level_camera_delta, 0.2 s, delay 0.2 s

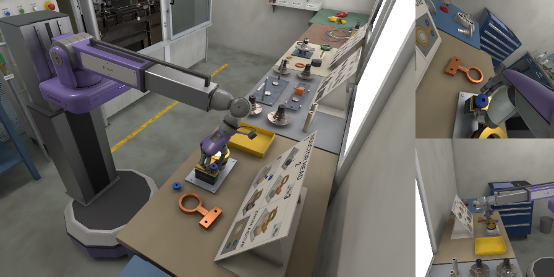R 47 641 645, 2 100 -1, -84 1 -55, 37, tips 15 21 122, 24 74 123, 6 73 123, -8 31 78, -18 33 70. Camera 1594, 3 62 78, 100 -4 0

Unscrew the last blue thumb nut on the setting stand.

R500499500501542501501t500500500i500501500m500500500r500500499l500500500
